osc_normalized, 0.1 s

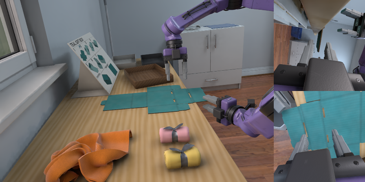R 562 -37 865, -8 24 -97, 95 32 0, 60. L 432 20 781, 73 -68 0, 0 0 100, 30. Base. Camera 364 884 1172, 36 -86 -35, -93 -35 -11

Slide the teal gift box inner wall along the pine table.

[0.000, 0.000, 0.000, 0.000, 0.000, 0.000, -0.28, 0.018, -0.018, -0.001, 0.000, 0.000, 0.000, 0.37, 0.000, 0.000, 0.000]
